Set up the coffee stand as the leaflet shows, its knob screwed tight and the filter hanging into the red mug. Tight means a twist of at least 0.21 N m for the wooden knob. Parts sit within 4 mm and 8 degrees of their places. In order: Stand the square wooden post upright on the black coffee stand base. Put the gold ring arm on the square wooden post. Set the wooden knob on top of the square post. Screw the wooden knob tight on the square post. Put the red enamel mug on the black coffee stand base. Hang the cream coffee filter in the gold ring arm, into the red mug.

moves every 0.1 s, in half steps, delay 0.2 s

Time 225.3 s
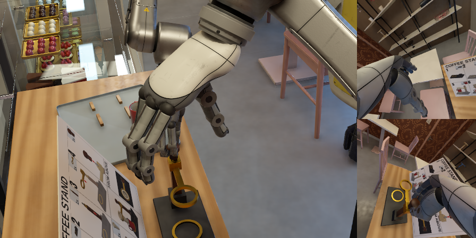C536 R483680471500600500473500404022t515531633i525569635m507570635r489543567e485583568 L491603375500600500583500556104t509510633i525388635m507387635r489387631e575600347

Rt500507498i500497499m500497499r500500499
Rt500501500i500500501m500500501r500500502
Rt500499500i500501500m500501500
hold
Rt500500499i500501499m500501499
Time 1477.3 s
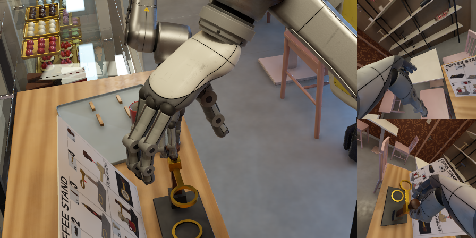C536 R483680471500600500473500404029t515528634i526572635m507573635r490543571e485583568 L491603374500600500583500556104t509510633i525388635m507387635r489387631e575600347

Rt500503501
Rt500499500m500499500
Rt501509498i499495499m500496499r500501499
Rt501517495i499491498m499492497r500500497
Rt502520494i499491497m499491496
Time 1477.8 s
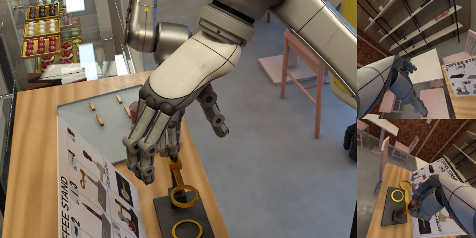C536 R483680471500600500473500404024t515529634i525569635m507570635r490543570e485583568 L491603374500600500583500556104t509510633i525388635m507387635r489387631e575600347

Rt501516496m499491497r500500497
Rt500508498i499496499m500496499r500501500
Rt500499500i499500500m501501500r500500502
Rt500499500i500501500r500500502
Rt500499500i500501500m500501500
Rt500499500i500501500m500501500
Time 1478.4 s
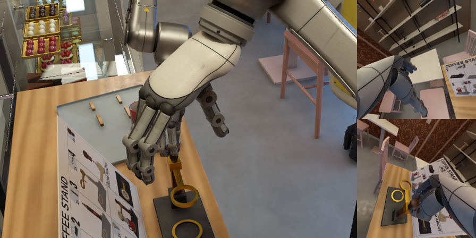C536 R483680471500600500473500404024t515529634i525569635m507570635r490543569e485583568 L491603374500600500583500556104t509510633i525388635m507387635r489387631e575600347

Rt500499500i500501500m500502500
Rt499495500i500506500m500506500
Ri500506500m500506500r500500501
Rt499497500i500505500m500504500r500500502
Rt500500501
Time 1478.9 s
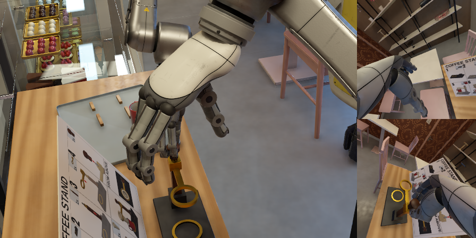C536 R483680471500600500473500404034t514525634i526575635m507576635r490543569e485583568 L491603374500600500583500556104t509510633i525388635m507387635r489387631e575600347

Rt500501500
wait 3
Rt501504500i500496500m500497500
Rt501505500i500495500m500495500
Ri500495500m500495500
Rt501504500i500495500m500495500
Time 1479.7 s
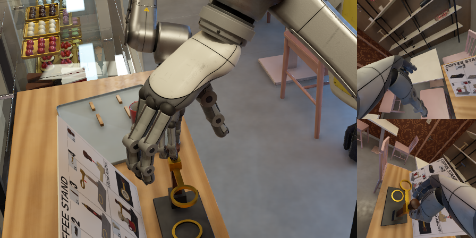C536 R483680471500600500473500404032t515527634i526575635m507575635r490543571e485583568 L491603374500600500583500556104t509510633i525388635m507387635r489387631e575600347

Rt500502500i500499500m500499500
Rt501509498i499496499m500497499r500500498
Rt501518495i499493498m499493497r500500497
Rt502522493i499490497m499491496r500500497
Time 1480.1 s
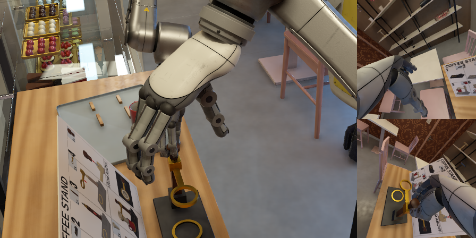C536 R483680471500600500473500404025t515530634i526570635m507571635r490543571e485583568 L491603375500600500583500556104t509510633i525388635m507387635r489387631e575600347

Rt501520493i499491497r500500497
Rt502520494i498489497m500490497r500500497
Rt501520494r500500497
Rt501520494m500491497r500500497
Rt501519494i499491497m500492497r500501497
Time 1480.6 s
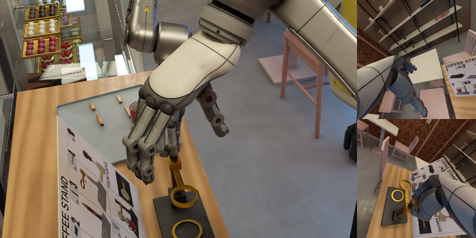C536 R483680471500600500473500404021t516532634i525569635m506569635r490544566e485583568 L491603375500600500583500556104t509510633i525388635m507387635r489387631e575600347

Rt500510498i499495499m500496499r500500499
Rt500501500i500501500m500499500r500500502
Rt500499500m500501500
Ri500501500
Ri500501500m500501500
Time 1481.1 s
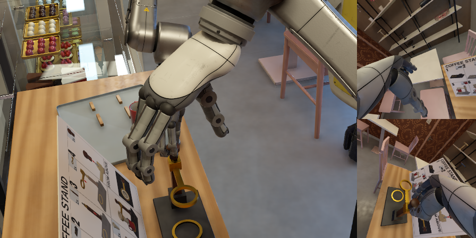C536 R483680471500600500473500404024t515530634i525570635m506570635r490544565e485583568 L491603375500600500583500556104t509510633i525388635m507387635r489387631e575600347

Rt500500499i500501500m500501500
Rt499496500i500505500m500506500
Rt499495500i500505500m500506500r500500503
Rr500500504
Rt500498500i500502500r500500504
Rr500500503
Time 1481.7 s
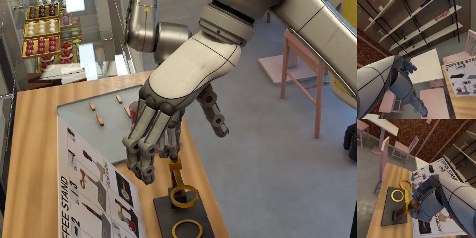C536 R483680471500600500473500404034t514525634i526575635m506576635r490544567e485583568 L491603374500600500583500556104t509510633i525388635m507387635r489387631e575600347

hold
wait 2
Rt500503500i500496500m501497500
Rt501505500i500495500m501495500
Ri500495500m500495500
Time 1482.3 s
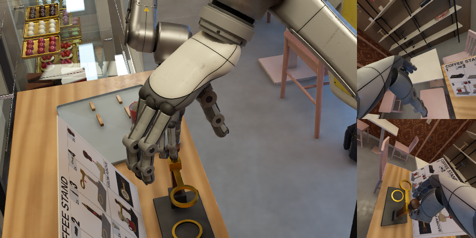C536 R483680471500600500473500404036t514524634i526576635m506577635r490544571e485583568 L491603375500600500583500556104t509510633i525388635m507387635r489387631e575600347

Rt501504500i500495500m500495500
Rt500503500m500496500
Rt500499500i500499500m500499500
Rt500509498i499496499m500496498r500500499
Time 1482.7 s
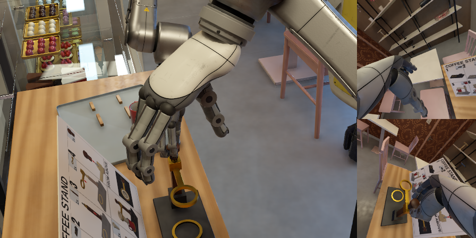C536 R483680471500600500473500404026t515529634i526570636m507571635r490544571e485583568 L491603375500600500583500556104t509510633i525388635m507387635r489387631e575600347

Rt501518495i499492497m499493496r500500497
Rt502522493i499490497m499491496
Rt502520494r500500497
Rt502521494i498489497m500490497r500500497
Rt501520494r500500497
Rt501520494m500491497r500500497
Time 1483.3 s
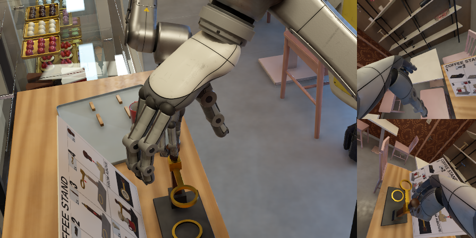C536 R483680471500600500473500404022t515531633i526569635m506569634r490544568e485583568 L491603375500600500583500556104t509510633i525388635m507387635r489387631e575600347

Rt501510497i499495498m500496498r500500499
Rt500501500i501500500m500500499r500500502
Rt500499500i500501500m500501500
Ri500501500m500501500
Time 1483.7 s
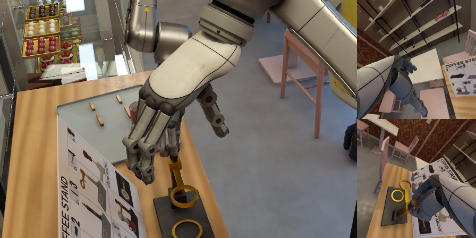C536 R483680471500600500473500404023t515530634i526569635m507570635r490544565e485583568 L491603374500600500583500556104t509510633i525388635m507387635r489387631e575600347

Ri500501500m500501500
Rt500499500i500501500m500501500
Rt499496500i500505500m500505500
Rt499495500i500506500m500505500r500500502
Rr500500503
Rt500499500r500500503
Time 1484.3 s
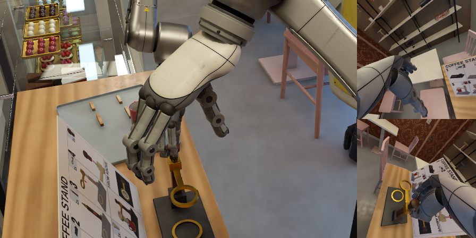C536 R483680471500600500473500404030t515527634i526573635m507574635r490544567e485583568 L491603374500600500583500556104t509510633i525388635m507387635r489387631e575600347

Rr500500502
hold
Rr500500501
hold
Rt500503500i499496500m500498500
Rt501504500i499495500m500496500
Rt501504500i500495500
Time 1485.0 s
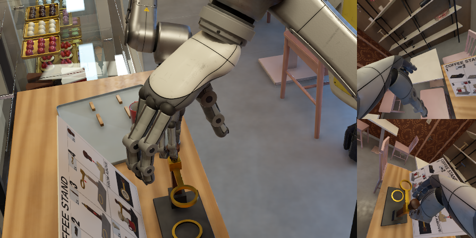C536 R483680471500600500473500404035t514525634i526576635m507576635r490544571e485583568 L491603374500600500583500556104t509510633i525388635m507387635r489387631e575600347

Rt501504500i500495500m500496500
Rm500496500
Rt500499500i500499500m500501500
Rt500508498i499496499m500498499r500500499
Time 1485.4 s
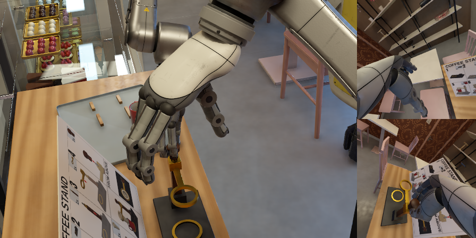C536 R483680471500600500473500404026t515529634i526570636m507571635r490544571e485583568 L491603375500600500583500556104t509510633i525388635m507387635r489387631e575600347

Rt501518495i499492497m500494497r500500497
Rt502520494i499491497m500492497
Rt501514496i499493498m500495498r500500497
Rt501515496i499492498m500494498r500500497
Rt501515496i499491498r500500497
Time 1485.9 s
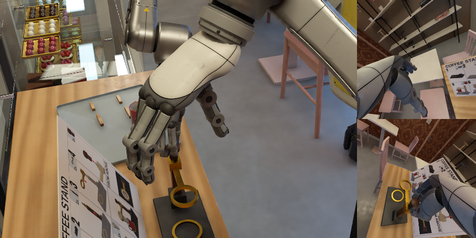C536 R483680471500600500473500404022t515532633i526569635m507570634r490544568e485583568 L491603375500600500583500556104t509510633i525388635m507387635r489387631e575600347

Rt501516495m500493498r500500497
Rt501516495r500501497
Rt501516495r500501497
Rt500508498i499496499m500497499r500500499
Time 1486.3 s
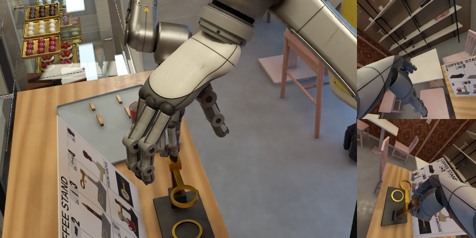C536 R483680471500600500473500404022t515531634i526569635m507570634r490544565e485583568 L491603375500600500583500556104t509510633i525388635m507387635r489387631e575600347

Rt500500501i499500500m500500499r500499502
Rt500499500i500501500m500501500
Rm500501500
Rt500500499i500501500m500501500
Rt500499500i500501500m500502500
Rt499496500i500504500m500505500
Rm500504500
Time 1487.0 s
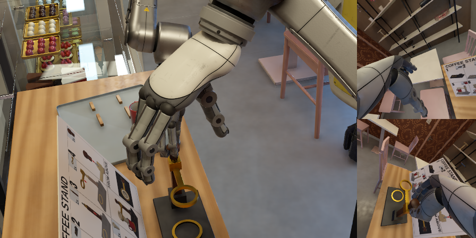C536 R483680471500600500473500404027t515529634i526570636m507572634r490544565e485583568 L491603374500600500583500556104t509510633i525388635m507387635r489387631e575600347

Ri500504500m500502500r500500501
Rt500499500i500504500m500501501r500500504
Rr500500505
hold
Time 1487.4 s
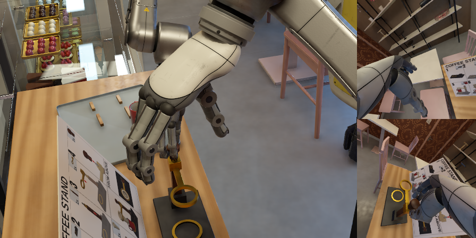C536 R483680471500600500473500404034t514525634i526575636m507575634r490544566e485583568 L491603374500600500583500556104t509510633i525388635m507387635r489387631e575600347

Rr500500502
Rr500500501
Rt500503500i499495500m500497500r500500501
Rt501504500i499494500m500495500
Ri500494500m500495500
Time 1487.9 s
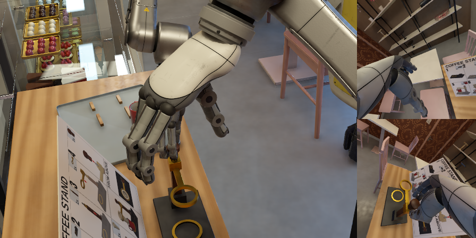C536 R483680471500600500473500404036t514525634i526577636m507576635r490544571e485583568 L491603374500600500583500556104t509510633i525388635m507387635r489387631e575600347

Rt500503501i500495500m500495500
Rt500503501
Rt500501500m500499500
Rt501508497i499495498m500496498r500500499
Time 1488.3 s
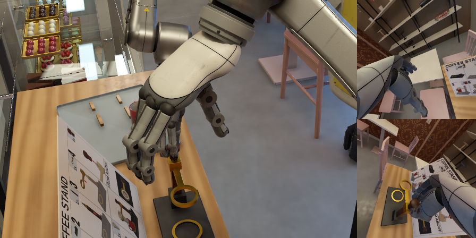C536 R483680471500600500473500404025t515529635i526570636m507570636r489544571e485583568 L491603374500600500583500556104t509510633i525388635m507387635r489387631e575600347

Rt501515495i499492497m499493497r500500497
Rt501516495
Rt501517495i499492497m500492497r500500497
Rt501519494i499490497m500491496r500500497
Rt500509498i499495499m500496499r500500499
Rt500499500i499500500m499500500r500500502
Ri500501500m500501500r500500502
Rt500499500i500501500m500501500
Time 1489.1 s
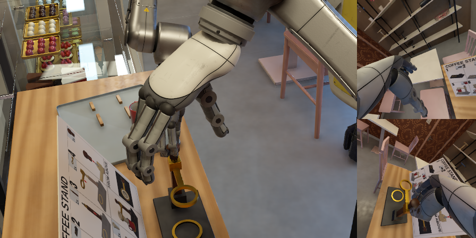C536 R483680471500600500473500404024t515529634i525569635m506570635r490544568e485583568 L491603375500600500583500556104t509510633i525388635m507387635r489387631e575600347

Ri500501500m500501500
Rt500499500i500501500m500501500
Rt499496500i500504500m500505500
Rm500504500
Ri500505500m500504500r500500501
Rt500499500r500500502
hold
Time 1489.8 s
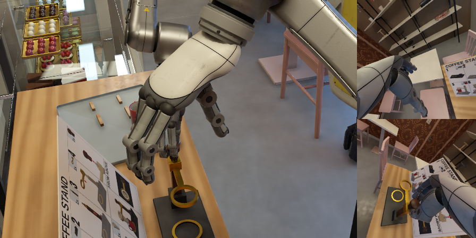C536 R483680471500600500473500404033t514525634i526574635m506575635r490544568e485583568 L491603374500600500583500556104t509510633i525388635m507387635r489387631e575600347

Rm500501500r500500502
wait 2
Rt500503500i500497500m500497500
Rt501504500i500495500m500495500
hold
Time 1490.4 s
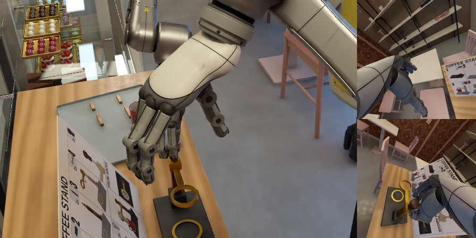C536 R483680471500600500473500404036t514525634i526576635m506576635r489544571e485583568 L491603374500600500583500556104t509510633i525388635m507387635r489387631e575600347

Rt500503500i500495500m500495500
Rt500503500
hold
Rt500503499
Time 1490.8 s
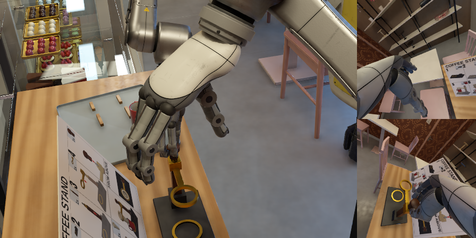C536 R483680471500600500473500404026t515529634i526570635m506571635r489544571e485583568 L491603375500600500583500556104t509510633i525388635m507387635r489387631e575600347

Rt501512497i499494498m500494498r500500498
Rt502521494i498490497m500490496r500500497
Rt502522493i498489496m500490495r500500497
Rt502522493i498488496m500489495r500500497
Rt502521494i498489497m500489496r500500497
Rt501520494m500490496r500500497
Rt501520494r500500497
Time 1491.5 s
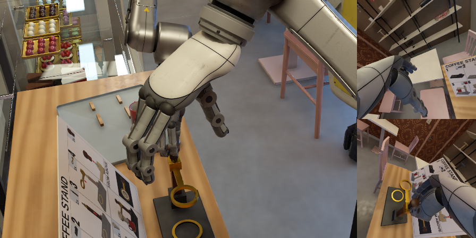C536 R483680471500600500473500404021t515531633i526568635m507569635r490544567e485583568 L491603375500600500583500556104t509510633i525388635m507387635r489387631e575600347

Rt501518495i499491497m499491497r500501497
Rt500509498i500495499m500496499r500500499
Rt500501500i499500500m501500500r500500502
Rt500499500i500501500m500501500
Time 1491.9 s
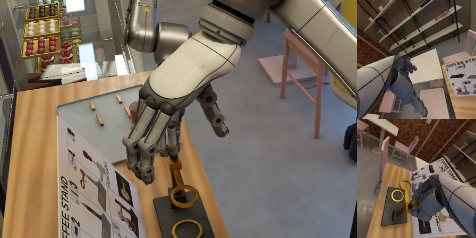C536 R483680471500600500473500404022t515531634i526568635m506569635r489544563e485583568 L491603375500600500583500556104t509510633i525388635m507387635r489387631e575600347

hold
Ri500501500m500501500
Rt500499500i500501500
Rt499496500i499506500m500506500
Rt499494500i500506500m500507500r500499503
Rt499496500m500505500r500499504
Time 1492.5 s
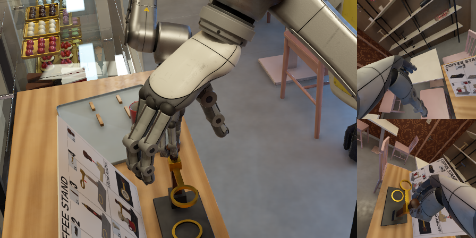C536 R483680471500600500473500404026t515529634i526570635m507571635r489544566e485583568 L491603374500600500583500556104t509510633i525388635m507387635r489387631e575600347

Rt500499500r500500504
Rr500500503
hold
hold
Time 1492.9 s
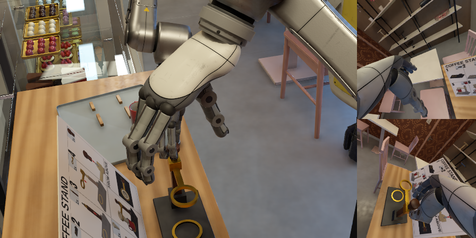C536 R483680471500600500473500404037t514524634i526576635m507577635r490543570e485583568 L491603374500600500583500556104t509510633i525388635m507387635r489387631e575600347

hold
Rt500503500i500496500m500496500
Rt501505500i500495500m500495500
Ri500495500m500495500
Rt501504500i500495500m500495500
Rt501503500i500497500
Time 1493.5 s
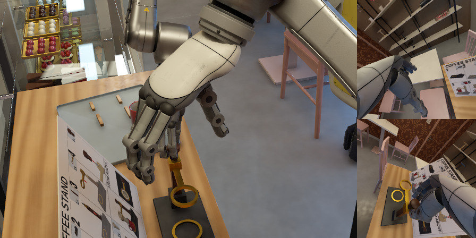C536 R483680471500600500473500404029t515528634i526572636m507573636r490543571e485583568 L491603374500600500583500556104t509510633i525388635m507387635r489387631e575600347

Rt500501500i500499500m500499500
Rt501510498i499496499m500496498r500501498
Rt502518494i499491497m499492496r500500497
Rt502520494m499491496r500500497
Rt501519495i499490497m500490497r500500497
Rt501518495r500500497
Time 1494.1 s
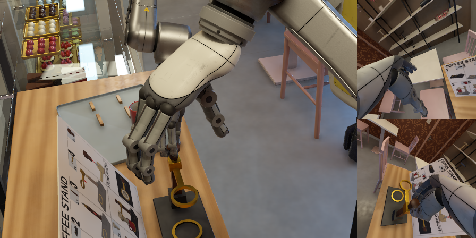C536 R483680471500600500473500404023t515531634i526569635m507570635r490544569e485583568 L491603374500600500583500556104t509510633i525388635m507387635r489387631e575600347

Rt501518495m500491497r500500497
Rt501517495m499492497r500500497
Rt500509498i499496499m500496499r500500499
Rt500501500i500501500m501500500r500500502
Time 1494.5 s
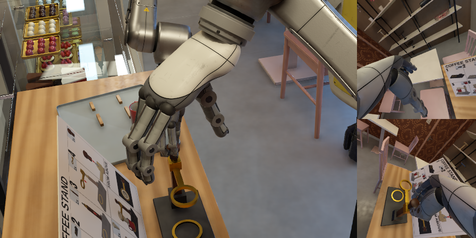C536 R483680471500600500473500404022t515531634i526568635m507569635r490543565e485583568 L491603375500600500583500556104t509510633i525388635m507387635r489387631e575600347

Rt500499500m501501500
Ri500501500m500501500
Rt500499500i500501500m500501500
Ri500501500m500501500
Rt499496500i500505500m500505500
Rt499494500i500506500m500506500r500500502
Rt499496500r500500503
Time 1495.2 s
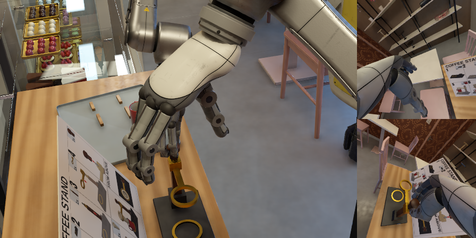C536 R483680471500600500473500404027t515528634i526571635m507571636r490543567e485583568 L491603374500600500583500556104t509510633i525388635m507387635r489387631e575600347

Rt500499500r500500504
Ri499501500
hold
hold
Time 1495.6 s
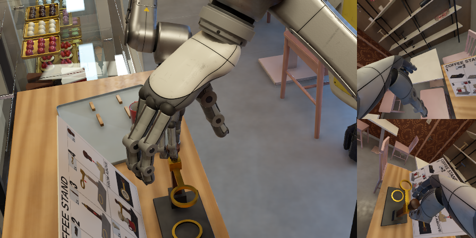C536 R483680471500600500473500404037t514524634i526576635m507577636r490543570e485583568 L491603374500600500583500556104t509510633i525388635m507387635r489387631e575600347

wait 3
Rt501504500i500497500m500496500
Rt501505500i500495500m500494500
Rt501505500i500495500
Rt501504500i500495500m500495500
Rt500501500i500499500m500499500
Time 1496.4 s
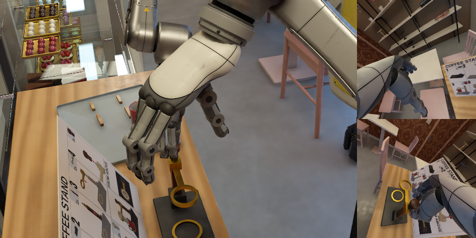C536 R483680471500600500473500404029t515528634i525573635m507573636r490543571e485583568 L491603374500600500583500556104t509510633i525388635m507387635r489387631e575600347

Rt501509498i500497499m499495498r500500499
Rt501517495i499493498m499492496r500500497
Rt502519494i499492497m499491496
Rt502520494i499491497m500490496r500500497
Rt501519494r500500497
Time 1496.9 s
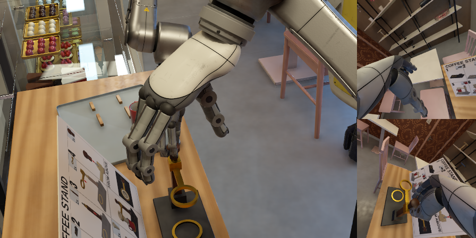C536 R483680471500600500473500404022t515531634i525570635m506570635r490543569e485583568 L491603375500600500583500556104t509510633i525388635m507387635r489387631e575600347

Rt501515496i499493499m500492498r500500497
Rt501515496r500500497
Rt501514496r500501497
Rt500508498i500497499m500496498r500500499
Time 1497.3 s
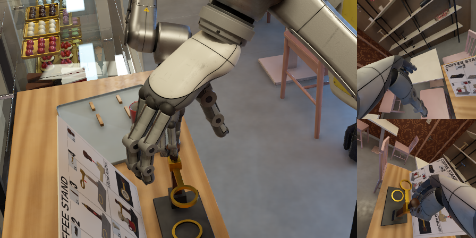C536 R483680471500600500473500404022t515531634i526569635m507569635r490543565e485583568 L491603375500600500583500556104t509510633i525388635m507387635r489387631e575600347

Rt500501500i500500499m500500499r500500502
Rt500500499i500501500m500501500
Rt500500499i500501500m500501500
Rt500500499i500501500m500501500
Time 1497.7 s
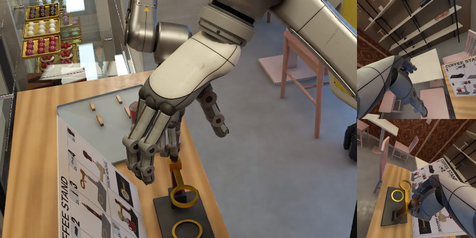C536 R483680471500600500473500404025t515529634i526570635m507570635r490544566e485583568 L491603374500600500583500556104t509510633i525388635m507387635r489387631e575600347

Rt500499500i500502500m500502500
Rt499496501i500504500m500505500
Rm500504500
Rm500503500r500500501
Rt500499500i500502500m500502500r500500503
Rr500500504
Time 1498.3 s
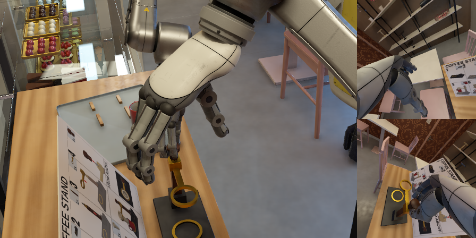C536 R483680471500600500473500404033t514526634i526574635m507575635r490544566e485583568 L491603374500600500583500556104t509510633i525388635m507387635r489387631e575600347

hold
Ri500501500r500500502
hold
Rt501504500i500497500m500497500r500500501
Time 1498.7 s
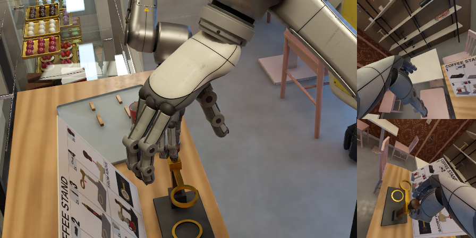C536 R483680471500600500473500404035t514525634i526576635m507577635r490544570e485583568 L491603375500600500583500556104t509510633i525388635m507387635r489387631e575600347

Rt501505500i500496500m500495500
Ri500496500m500495500
Rt501504500i500496500m500495500
Rt500501500i500501500m500499500
Rt500507499i499498500m500498499
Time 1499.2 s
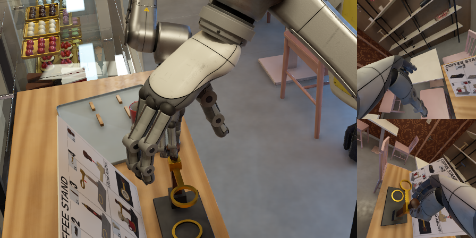C536 R483680471500600500473500404026t515530634i526571635m507571635r489544571e485583568 L491603375500600500583500556104t509510633i525388635m507387635r489387631e575600347

Rt501515495i499495498m500494497r500500497
Rt501513497i499495499m500495498
Rt501512497i499496499m500495498r500500497
Rt501514496i499495499m500493498r500500497
Rt501514496r500500497
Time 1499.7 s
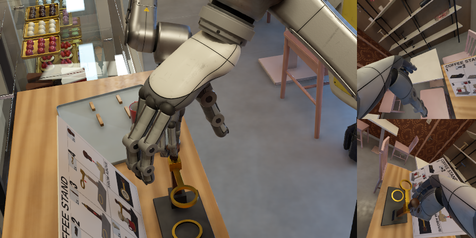C536 R483680471500600500473500404023t515532634i525571635m507570635r490544568e485583568 L491603375500600500583500556104t509510633i525388635m507387635r489387631e575600347

Rt501516495i500493498m500492497r500500497
Rt501515495r500501497
Rt500508498i500497499m500496499r500500499
Rt500500501i499500500m499500500r500500502
